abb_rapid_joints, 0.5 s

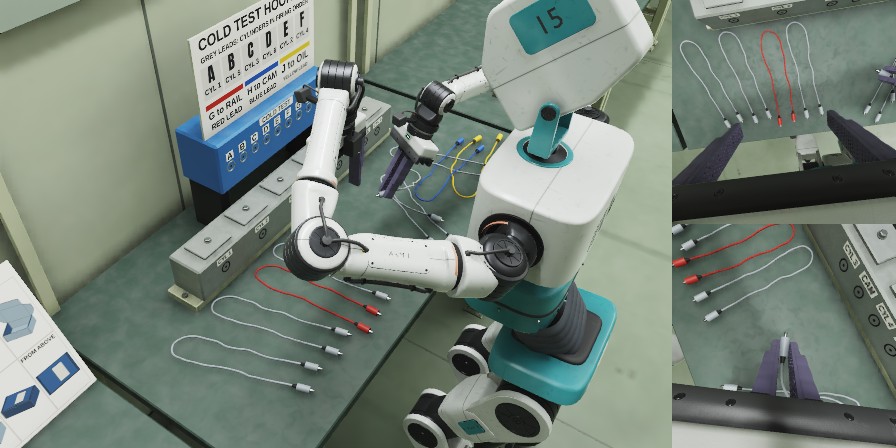R joints 83 44 -78 124 80 -75 23, 417 -63 133, 23 36 -91, 84 -54 0, 14. L joints 111 45 -74 104 -66 115 -113, 388 208 314, 0 0 -100, 0 -100 0, 128. Torso joints 303. Base. Camera -123 986 1103, 40 -61 -68, -83 -56 1
T_ROB_R: MoveAbsJ [82.8,44.2,-78.1,124.3,80.0,-75.4,22.8], vmax, fine, tool0;
T_ROB_R: g_MoveTo 13.7;
T_ROB_L: MoveAbsJ [111.0,44.9,-73.7,103.9,-66.1,115.4,-113.2], vmax, fine, tool0;
T_ROB_L: g_MoveTo 128.0;
Set_torso [303.4];
Set_base [0.0,0.0,0.0];

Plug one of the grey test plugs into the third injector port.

T_ROB_R: MoveAbsJ [84.1,30.2,-80.7,118.6,69.0,-81.9,51.0], vmax, fine, tool0;
T_ROB_R: g_MoveTo 0.0;
